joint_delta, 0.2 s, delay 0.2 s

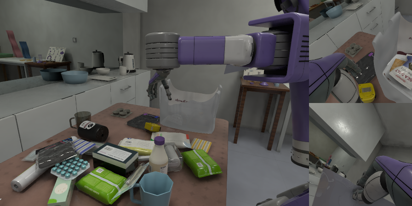R joints 62 92 -39 129 3 -28 88, 538 -300 405, 76 13 -64, 63 11 77, 0, tips 18 36 125, 21 52 126, 4 48 126, -12 46 121. L joints 108 76 -91 115 66 -61 66, 488 298 205, -9 -23 -97, -95 -27 16, 89, tips 15 5 124, 21 -99 125, 4 -99 125, -12 -99 121. Torso joints 446. Base. Camera -292 747 465, 84 -44 -31, -45 -89 4

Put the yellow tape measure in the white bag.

R500500500500500499499500t500522492i499488495m500494497r500499500 L406475480298642703218499t500500500i500501500m500500500r500500500 B500500500
